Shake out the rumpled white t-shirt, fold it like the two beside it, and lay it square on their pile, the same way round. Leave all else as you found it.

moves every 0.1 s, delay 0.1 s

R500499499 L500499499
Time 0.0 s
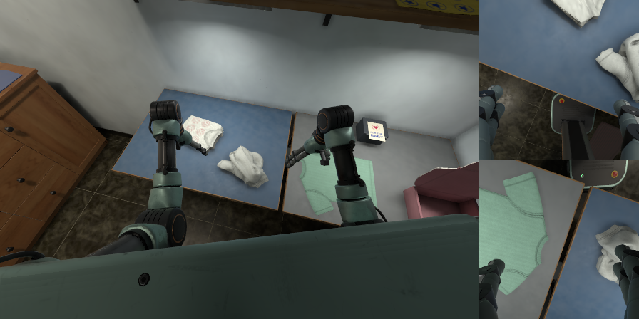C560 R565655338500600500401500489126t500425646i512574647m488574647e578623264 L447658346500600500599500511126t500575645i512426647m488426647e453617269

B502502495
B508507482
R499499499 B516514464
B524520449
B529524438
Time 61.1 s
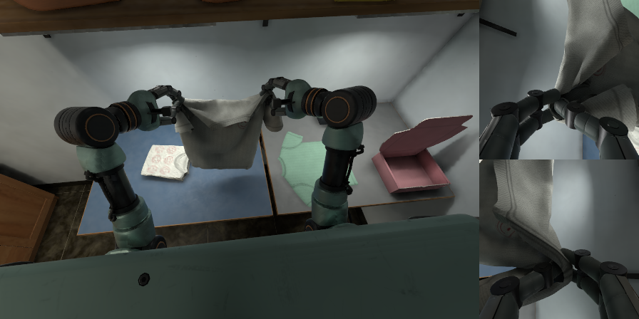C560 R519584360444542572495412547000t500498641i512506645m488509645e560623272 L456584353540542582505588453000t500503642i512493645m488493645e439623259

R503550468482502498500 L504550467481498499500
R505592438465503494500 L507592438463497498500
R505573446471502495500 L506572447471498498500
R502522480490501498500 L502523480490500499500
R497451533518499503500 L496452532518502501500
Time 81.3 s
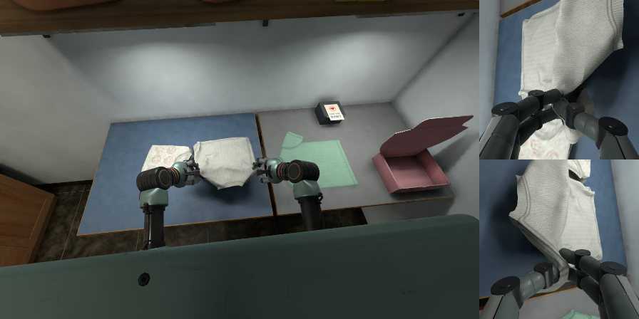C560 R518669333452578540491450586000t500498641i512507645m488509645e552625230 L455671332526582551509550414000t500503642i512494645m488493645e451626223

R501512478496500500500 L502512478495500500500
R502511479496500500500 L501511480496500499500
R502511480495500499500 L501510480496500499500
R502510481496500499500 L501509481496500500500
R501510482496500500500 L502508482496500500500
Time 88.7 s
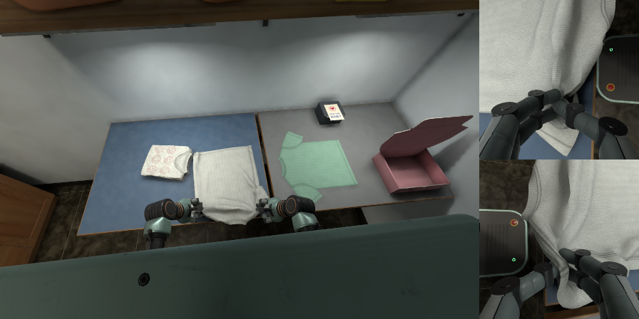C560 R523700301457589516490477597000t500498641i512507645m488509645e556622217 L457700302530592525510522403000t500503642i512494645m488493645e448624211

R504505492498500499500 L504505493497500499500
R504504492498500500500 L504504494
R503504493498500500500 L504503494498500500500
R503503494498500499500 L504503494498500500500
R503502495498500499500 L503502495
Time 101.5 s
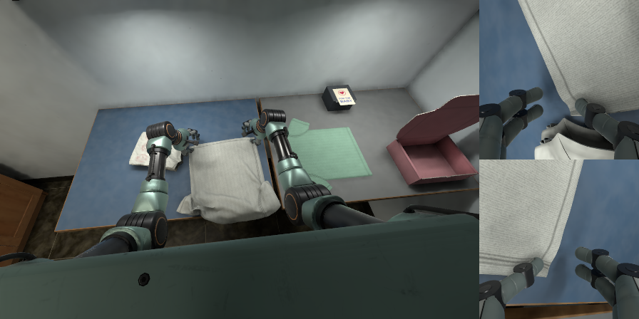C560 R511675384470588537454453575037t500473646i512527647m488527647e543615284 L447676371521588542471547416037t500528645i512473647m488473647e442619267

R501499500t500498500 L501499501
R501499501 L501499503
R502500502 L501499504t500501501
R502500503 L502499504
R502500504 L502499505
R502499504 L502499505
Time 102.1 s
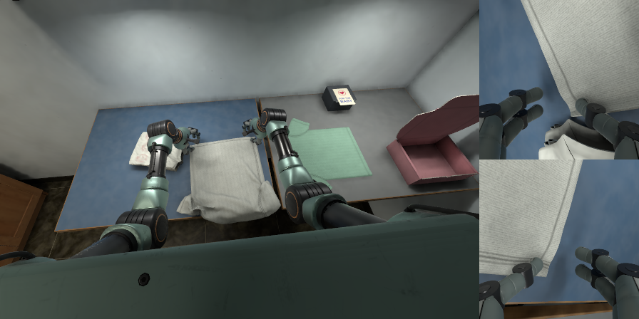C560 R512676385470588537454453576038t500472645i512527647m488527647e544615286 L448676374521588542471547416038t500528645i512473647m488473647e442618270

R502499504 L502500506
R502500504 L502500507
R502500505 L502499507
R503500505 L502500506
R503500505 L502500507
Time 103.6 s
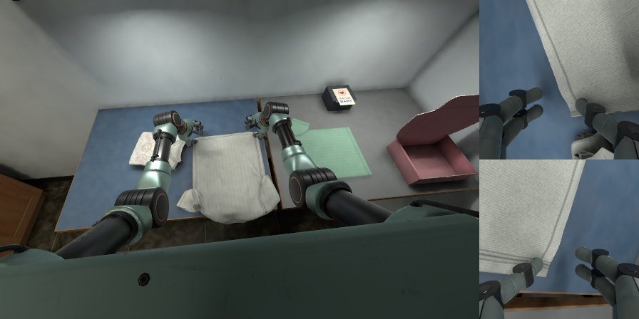C560 R515675393470588537454453576038t500472645i512527647m488527647e546610294 L450676384521588542471546416038t500529645i512473647m488473647e442611280

R500500500 Lt500501500
hold
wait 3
R500500501t500497501 L500500501
R500500502 L500500503
R500501503 L500500505t500501501
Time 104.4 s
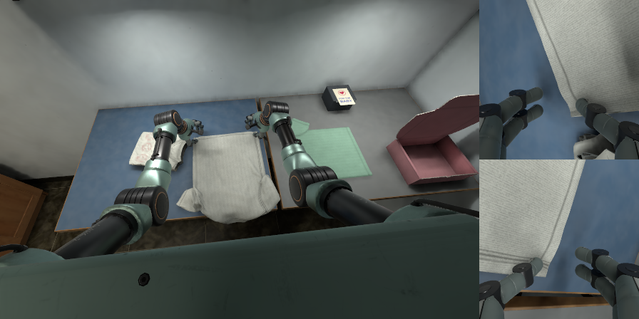C560 R515675393470588537454453576038t500472646i512527647m488527647e546609295 L450676384521588542471546416038t500528645i512473647m488473647e442610281

R500501504t500498500 L500500506
R500501505 L500500507
R500501505 L500500507
R500500504 L500500506
R500500504 L500500505
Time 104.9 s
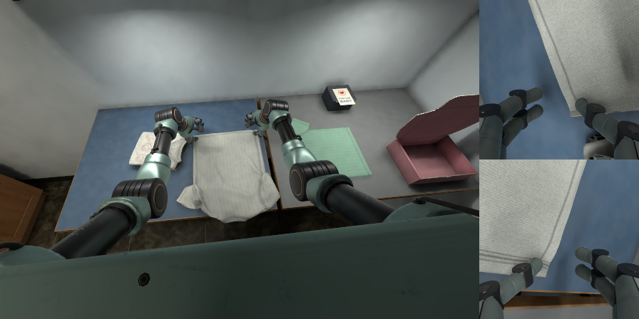C560 R515675396470588537454453576038t500472645i512527647m488527647e546607298 L450676388521588542472546416038t500528646i512473647m488473647e442607285

R500500503 L500500505
R500500503 L500500504
hold
hold
hold
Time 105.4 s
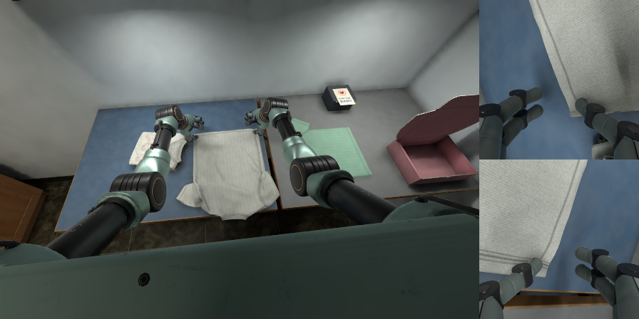C560 R515675397470588537454453576038t500472646i512527647m488527647e546605299 L450676390521588542472546416038t500528646i512473647m488473647e441605288

Rt500499501 L500500499
hold
Lt500502500
R500497499e500494502 L500496499e499494502
R500490499e500487502 L500489499e499487502
R500481499e500479502 L500480499t500501500e499480502
R500473498t500501500e500477501 L500473499t500499500e499477501
R500469497t500501499e500477501 L500469498e500476501
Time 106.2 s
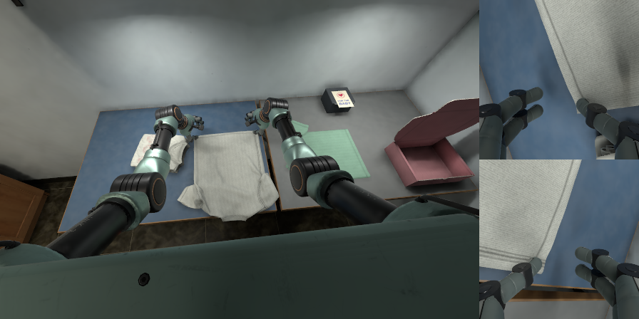C560 R515675397470588537454453575039t500471646i512527647m488527647e546605298 L450675389521588542472547416039t500529646i512473647m488473647e441605287

R500472497e500476502 L501472498e500476502
R500475499e500475503 L501475499e499475503
R500478500e500474504 L500478499e499475503
R500477500e500474504 L500478499e499475503
R500477498e500475503 L500477499e499475503
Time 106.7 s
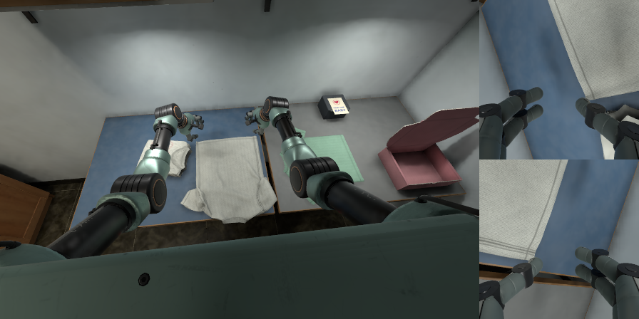C560 R515674397470588537454453575038t500472645i512527647m488527647e546607298 L450674389521588542471547416038t500528646i512473647m488473647e441607287

R500476498e500475503 L500476499e499475503
R500479498e500474504 L500478498e499475503
R500486498e500476506 L500486498e499476505
hold
hold
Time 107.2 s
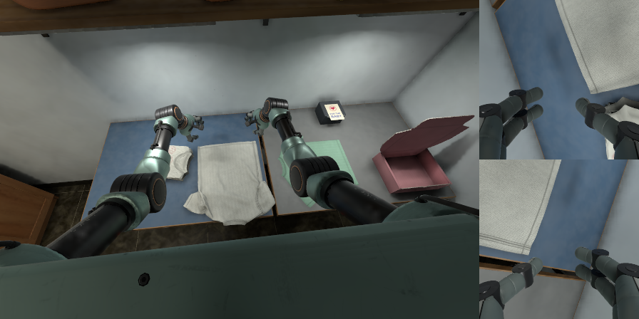C560 R515676397470588537454453575038t500472645i512527647m488527647e546605299 L450676390521588542471547416038t500528646i512473647m488473647e441605288

hold
hold
hold
B500500498
B500500487
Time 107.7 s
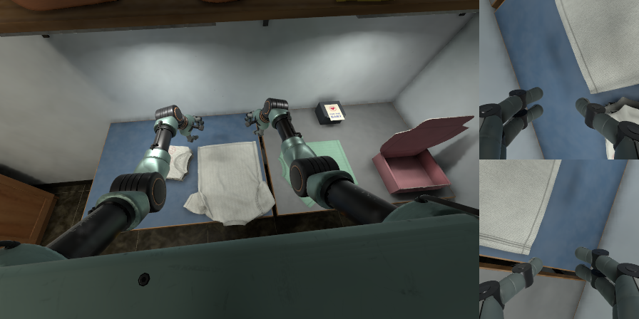C560 R515676397470588537454453575038t500472645i512527647m488527647e546605299 L450676389521588542471547416038t500528646i512473647m488473647e441605287

B500500470
B500500452
B500500441
B500500436
B500500438
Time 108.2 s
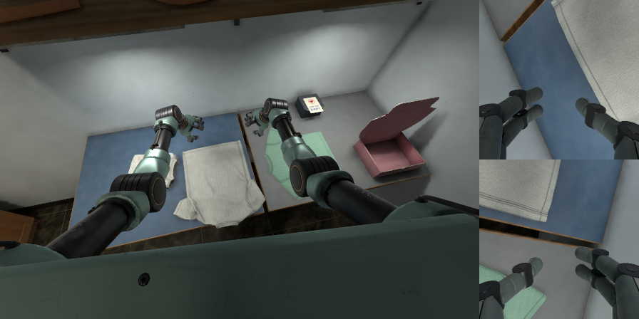C560 R515676397470588537454453576038t500472645i512527647m488527647e544605300 L450676389521588542472547416038t500528646i512473647m488473647e440605285

R500498498 B500500449
B500500462
B500500482
hold
hold
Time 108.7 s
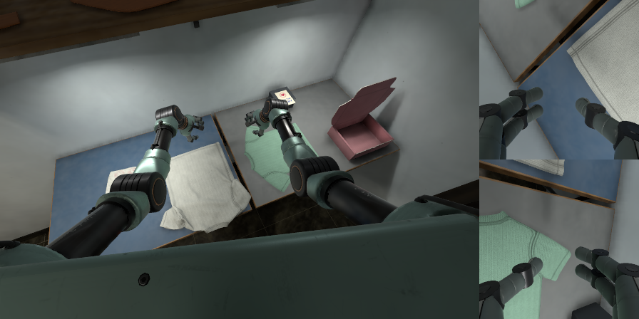C560 R514676397470588537454453575038t500472645i512527647m488527647e546605299 L450676389521588542471546416038t500528646i512473647m488473647e441605287

hold
hold
hold
R503498493500499499500i500499500 L498498493500501501500t500497500i500503500m500503500
R505498488499497499500t500503499i500497499m500497499 L494498487499502501500t500494499i500504499m500505499
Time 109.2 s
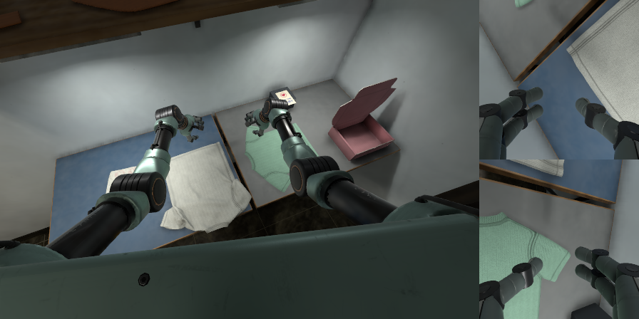C560 R515676396470588537454453575038t500472645i512527647m488527647e546606298 L450676389521588542471546416037t500528646i512474647m488474647e441606286

R506498484499496498500t500500501i500499500m500499500 L490497481498503502500t500497500i500503500m500502500
R507497483499496498500t500501500 L488496479498503502500i500501500
R508498481499495498500 L488497477498504502500
R509498480499494497500 L488498474497504502500
R509498479499494497500 L488498472497505503500
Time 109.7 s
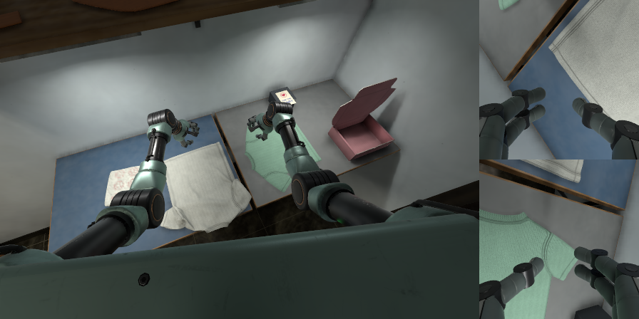C560 R519675388471590532446456572036t500473645i512526647m488526647e548612290 L444675378520591537464542417032t500525646i512476647m488476647e439613277

R510498478498494497500 L486498470497505503500
R510498476498494497500 L485498467497505503500
R510497476498494497500 L486498465496506503500
R511498475498494497500 L486499463496506503500
R512498474498493496500 L486499461496506504500
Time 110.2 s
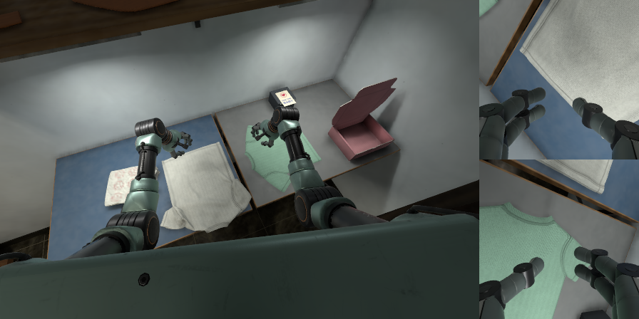C560 R524675376472592527436462567036t500473645i512526647m488526647e551618281 L437675361519594530454535418032t500525646i512476647m488476647e436620265

R512498473498493496500 L486500459496506504500
R512497474498493496500 L487500459496507504500
R512498473498493497500 L487502458495507504500
R511498473498492497500 L488503458495507504500
R511498473498492496500 L488503458496506504500
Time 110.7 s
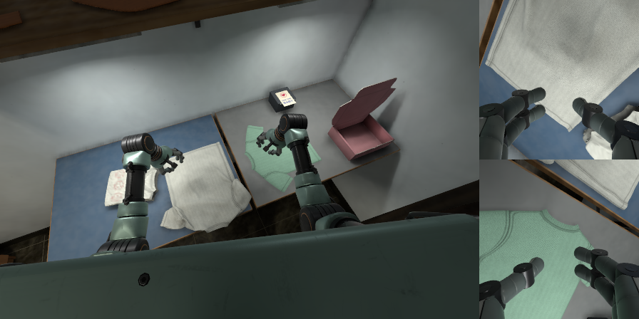C560 R530674363475595520426468559036t500473645i512526647m488526647e554623272 L430676340514597521442525422032t500525646i512476647m488476647e431625249

R512498473498493496500 L489504458496506504500
R512498473498493496500 L490506458496507504500
R512498473498493497500 L491507459496507504500
R512498474498493497500 L491509459495507504500
R511498474498493497500 L493509460496506503500
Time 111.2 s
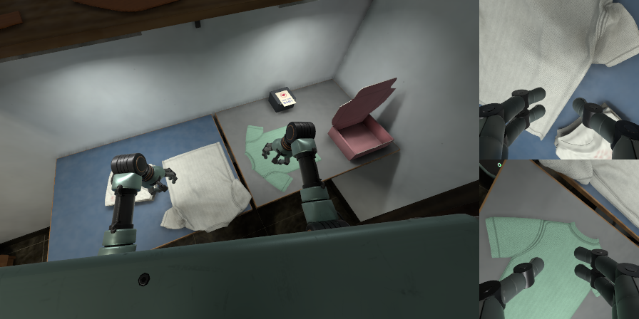C560 R536674350479597515418474550036t500473645i512526647m488526647e557625264 L425679321510599514433517428032t500525646i512476647m488476647e427626235

R510498475498493496500 L494511463496506503500
R511499475498493496500 L494513464496506503500
R510498477498494497500 L495515468497505504500
R510498478498494497500 L496516470497505504500
R509498479498494497500 L498517474497505503500
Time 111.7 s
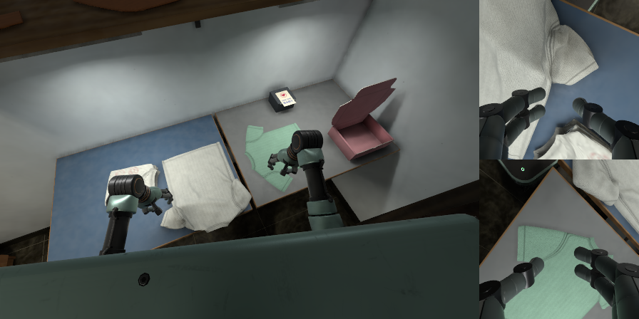C560 R542673337484598509410482540036t500473645i512526647m488526647e561627254 L422686301504600506424507435032t500525646i512476647m488476647e425624219

R509499480498494497500 L499519477497505502500
R508499482499495498500 L500519483497504502500
R508499483499496498500 L500519487498503502500
R507499484499496498500 L500517491498503502500
R506498487499497498500 L501514494499502502500
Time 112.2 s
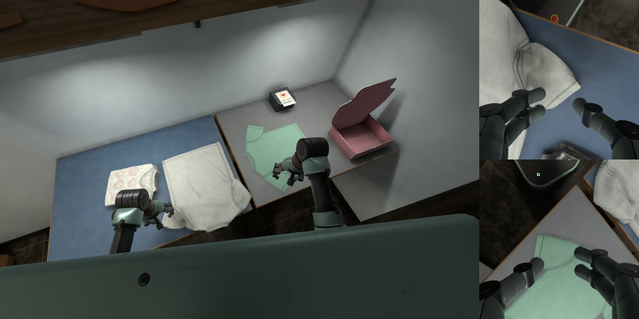C560 R546673328488599506406486532036t500473645i512526647m488526647e563627247 L421697293501600501420501440032t500525646i512476647m488476647e427624215

R504499491499498499500 L501508497
hold
hold
hold
L500501500
L500504500
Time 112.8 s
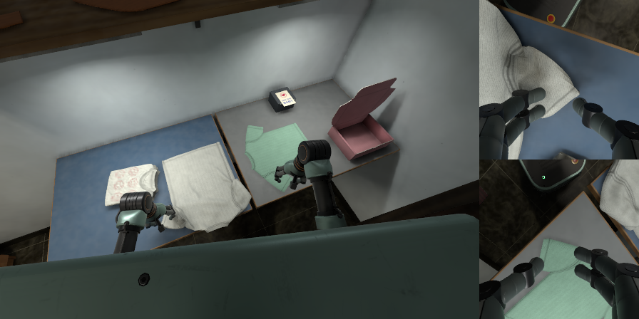C560 R547672326488599505406487531036t500473645i512526647m488526647e564627245 L421699292500600500419500441032t500525646i512476647m488476647e429624215

L500506500
L500506499
L501507499
L501507500
R500499499 L501507500
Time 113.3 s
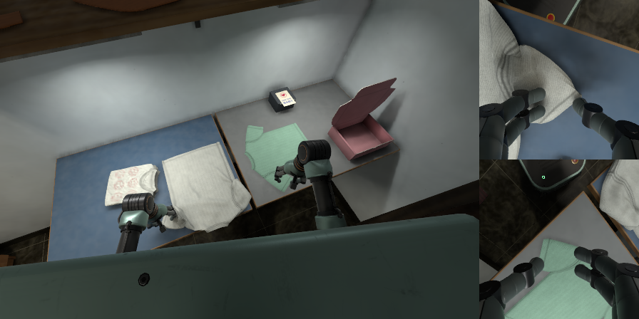C560 R547672326488599505406487531036t500473645i512526647m488526647e564627245 L421703293500600500419500441032t500525646i512476647m488476647e429625215

L500507500
L500506499
L500505499
hold
hold
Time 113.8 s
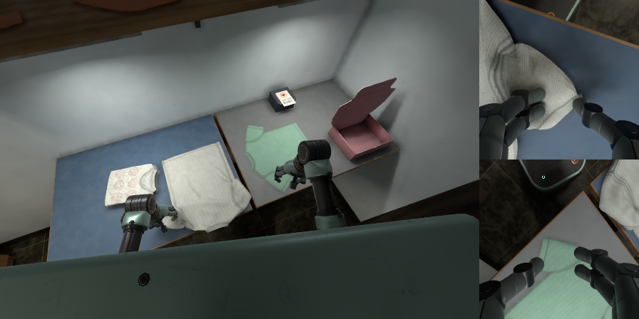C560 R547672326488599505406487531036t500473645i512526647m488526647e564627245 L421706293500600501419500441032t500525646i512476647m488476647e430625217

hold
Lt500497499i500502499m500503499
Lt500492498i500506499m500507498
Lt500488496i500509498m500510497
Lt500489497i500509498m500509498
Lt500489496i500510497m500510497
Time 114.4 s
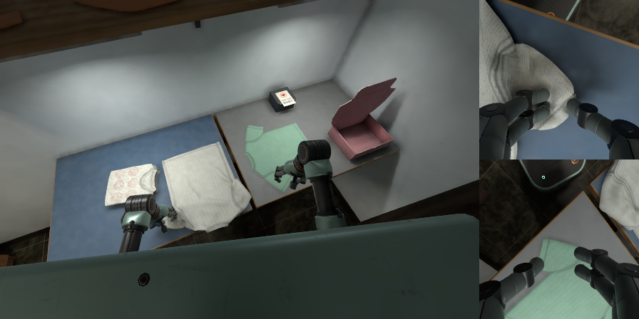C560 R547672326488599505406487531036t500473645i512526647m488526647e564627245 L421706293500600501419500441012t500514642i512484645m488485644e430625217

Lt500494499i500506499m500505499
Lm500504500
Lt500501502i500500501m500500501
Lt500501501i500500501m500501501
Lt500502502m500500501
Lt500497500i500503500m500503500
Lt500496499i500504499m500504499
Lt500490496i500508497m500508497
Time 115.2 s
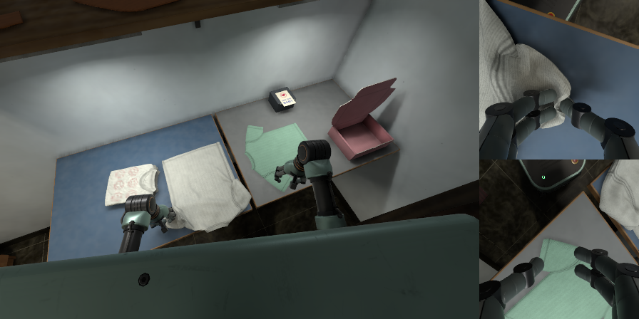C560 R547672326488599505406487531036t500473645i512526647m488526647e564627245 L421706293500600501419500441002t500509643i512490645m488490645e430625217

Lt500491496i500508497m500508497
Lt500485492i500512495m500513495
Lt500483491i500514494m500514494
Lt500483490i500514494m500514493
Lt500483490i500514494m500515493
L500498499i500515493
L500496499
L499493498t500482490
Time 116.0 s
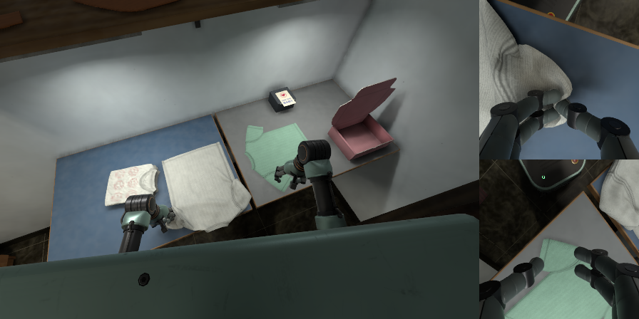C560 R547672326488599505406487531036t500473645i512526647m488526647e564627245 L421706293500600501419500441000t500505642i512494644m488494644e430625217

L499491497
L498490497
L498490497
L498490498m500516493
L499492498
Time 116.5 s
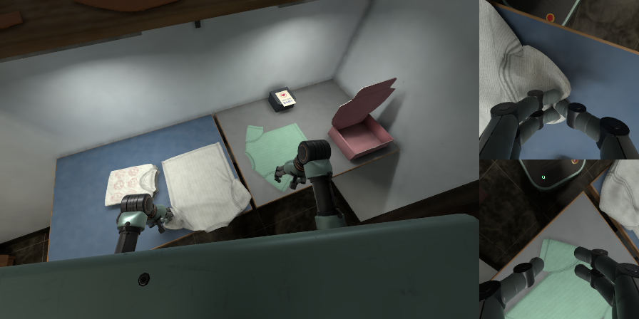C560 R547672326488599505406487531036t500473645i512526647m488526647e564627245 L420701292500600501419500441000t500505642i512493644m488494645e428624214

L499494498m500516492
L500497498499500500500t500482489i500516493
hold
hold
Lt500481489
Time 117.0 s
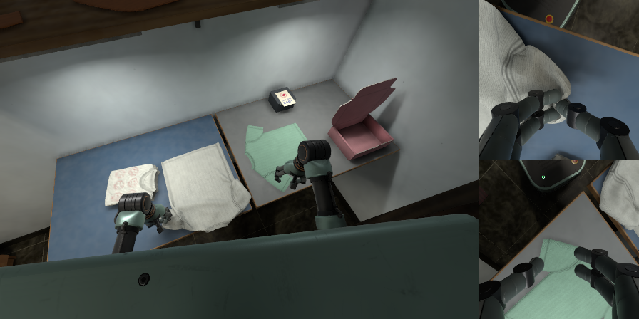C560 R547672326488599505406487531036t500473645i512526647m488526647e564627245 L420699292500600500419500441000t500505642i512494645m488494645e427624214

L500497499
L500492498500501500500m500516492
L500488498500502500500
L500485498500502500500
L502484499501502500500i500516492
L504483500500503500500
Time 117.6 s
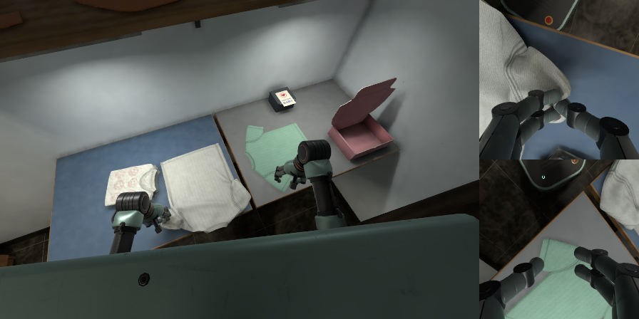C560 R547672326488599505406487531036t500473645i512526647m488526647e564627245 L420695291500600500418500443000t500505643i512494645m488494645e426624213

L507482501500503500500
L509482503500503500500
L512483504500503499500
L514484505501503499500
L515485506501503498500
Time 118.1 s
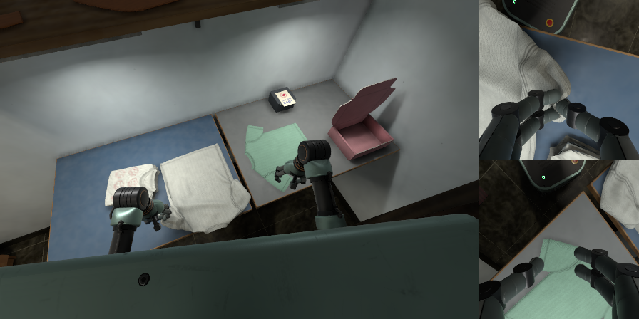C560 R547672326488599505406487531036t500473645i512526647m488526647e564627245 L425686293501600500415501447000t500505643i512494645m488494645e430624213

L517486506501504497500
L518487507501504497500
L519488507502504496500
L520490508502504496500
L520492508502504496500
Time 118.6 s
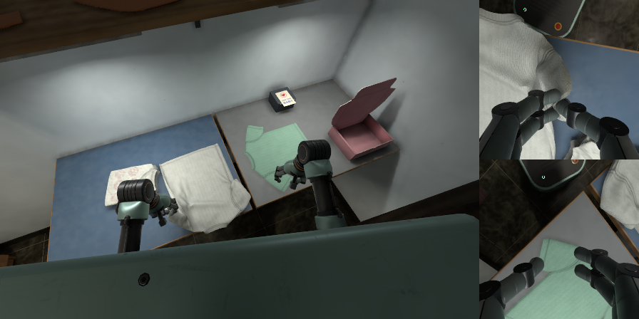C560 R547672326488599505406487531036t500473645i512526647m488526647e564627245 L433680297506600503412507453000t500505643i512494645m488494645e438626216

L521493509502504495500
L521495508502504495500
L520497508502503496500
L520499508503503496500
L520501508503503496500
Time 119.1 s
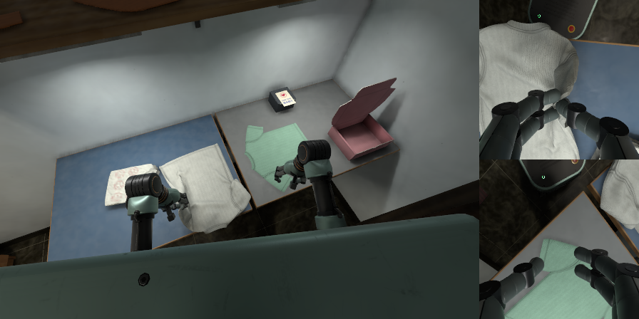C560 R547672326488599505406487531036t500473645i512526647m488526647e564627245 L444677302514599505410515459000t500505643i512494645m488494645e447626220

L519503507503503496500
L517504507502503496500
L516505506502503495500
L514505505503503495500
L512505504503502496500
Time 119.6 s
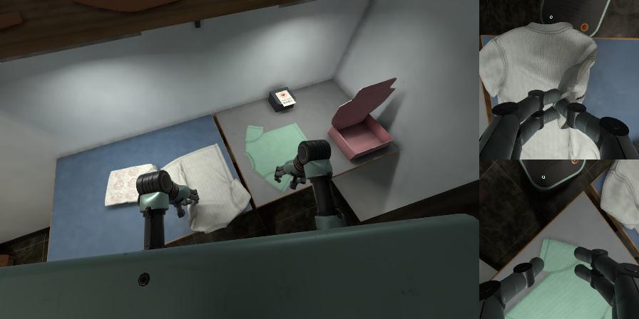C560 R547672326488599505406487531036t500473645i512526647m488526647e564627245 L454680306522597509409524465000t500505643i512494645m488494645e453626222

L511506503502502497500
L509506503502502497500
L507504503
hold
hold
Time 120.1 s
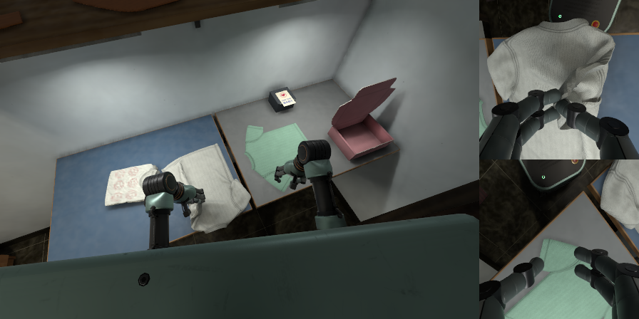C560 R547672326488599505406487531036t500473645i512526647m488526647e564627245 L459682308527596511409529469000t500505643i512494645m488494645e455625223

hold
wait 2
L503501500501501499500
L506504501501501498500
L508507502501501497500
L509508504502501497500
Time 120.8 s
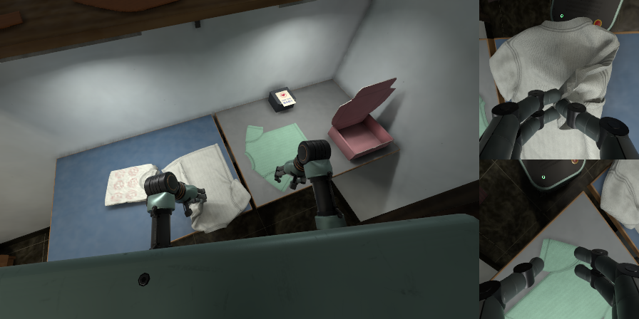C560 R547672326488599505406487531036t500473645i512526647m488526647e564627245 L460684309529595512410531470000t500505643i512494645m488494645e455625223

L510509504502502496500
L510510504503502496500
L509511503502501497500
L510513503502501497500
L509514503502502497500
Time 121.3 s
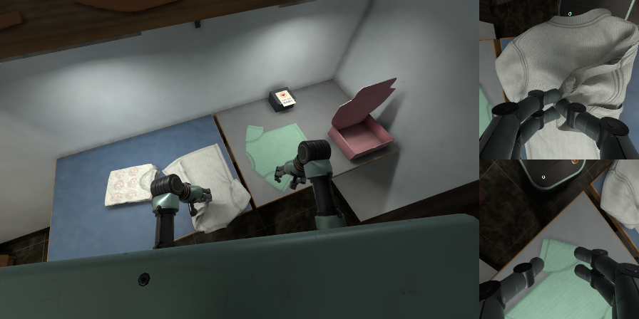C560 R547672326488599505406487531036t500473645i512526647m488526647e564627245 L465689311535593514411537473000t500505643i512494645m488494645e455626225

L508514502502501497500
L507514502502501498500
L506514502502501498500
L505513502502501498500
L504512501
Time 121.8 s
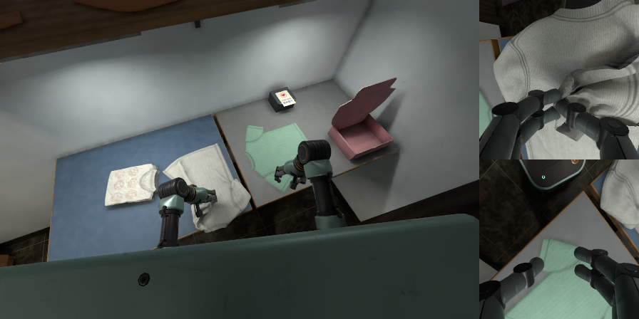C560 R547672326488599505406487531036t500473645i512526647m488526647e564627245 L470697313539591516412542477000t500505643i512494645m488494645e455626227

L503511500501501499500
L503509499
L501505499
hold
hold
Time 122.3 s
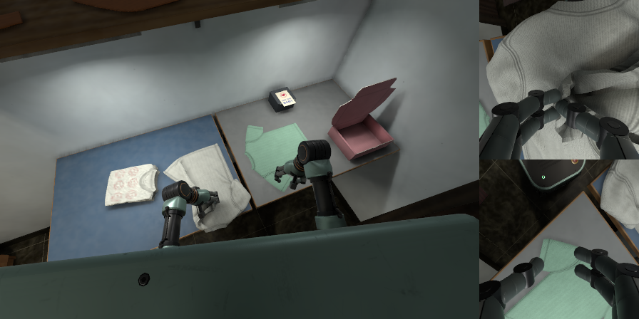C560 R547672326488599505406487531036t500473645i512526647m488526647e564627245 L471702313540590517413543478000t500505643i512494645m488494645e454626228

hold
L498500499
L497501499
L496501499
L495502499
L494502499
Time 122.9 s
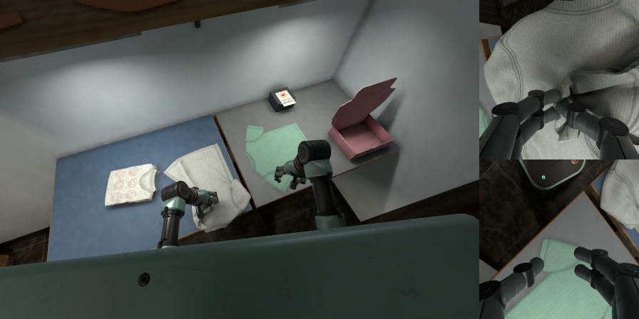C560 R547672326488599505406487531036t500473645i512526647m488526647e564627245 L469702313540590517413543478000t500505643i512494645m488494645e453626228

L494502499
L495501499
L496501499t500482489
Lt500488493i500511495m500511495
Lt500500499i500501499m500501499
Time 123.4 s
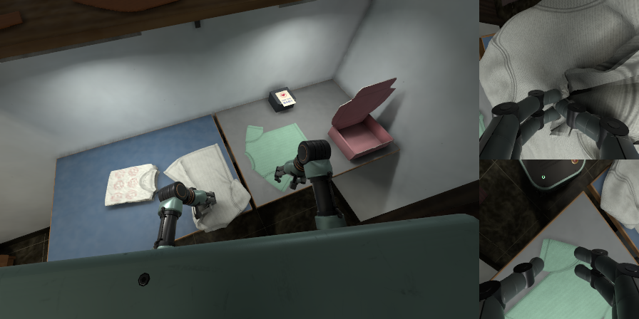C560 R547672326488599505406487531036t500473645i512526647m488526647e564627245 L467704313540590517413543478000t500505643i512494645m488494645e451626228

Lt500508503i500494502m500494502
Lt500509503i500493502m500492502
Lt500509503i500493502m500492502
Lt500506501i500495500m500494500
Lt500506500i500494500m500494500
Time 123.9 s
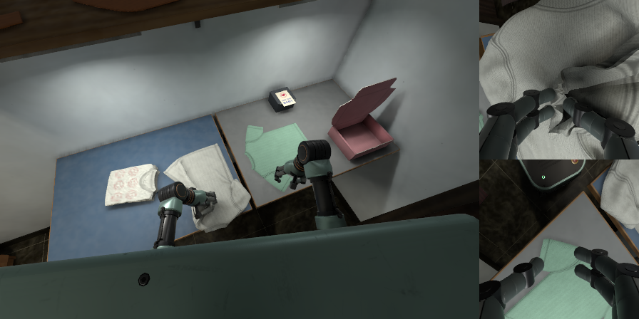C560 R547672326488599505406487531036t500473645i512526647m488526647e564627245 L467703313540590517413543478012t500515646i512486647m488486647e451626228

Lm500496500
Lt500504500i500497500
L500499499t500506500i500496500m500497500
L501497499t500508500i500496500m500496500
L501496500
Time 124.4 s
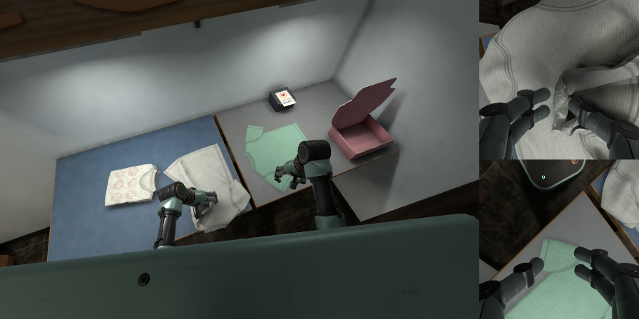C560 R547672326488599505406487531036t500473645i512526647m488526647e564627245 L467703313540590517413543478025t500522645i512480647m488480647e451626228

Lt500505501
hold
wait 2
L501494500500500501500t500504500i500496500m500496500
L500487501500500502500
L498481502501500503500t500503500
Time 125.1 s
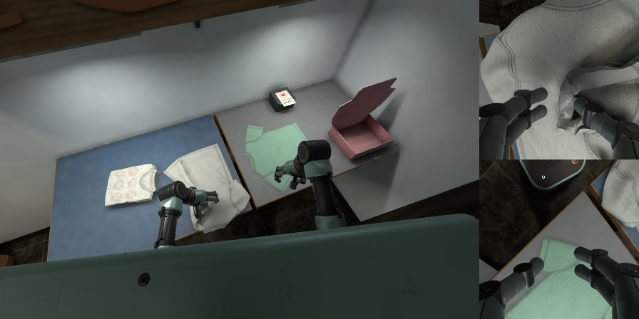C560 R547672326488599505406487531036t500473645i512526647m488526647e564627245 L468701314539590517412542478034t500528646i512477647m488477647e453626228

L495479504501500504500t500499500i500498500
L491478506500500505500
L487478509500500506500t500498500
L482479513501500507500
L479480515501500507500
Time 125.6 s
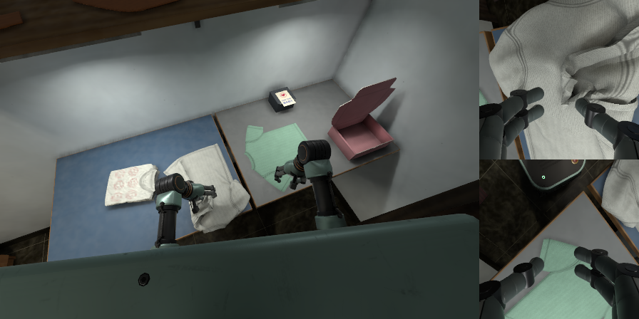C560 R547672326488599505406487531036t500473645i512526647m488526647e564627245 L463691317531593517409535478036t500528646i512474647m488474647e454626229

L475482516501500507500
L472484517501500507500
L470487518501500508500
L470488519501500508500
L470491519501500508500
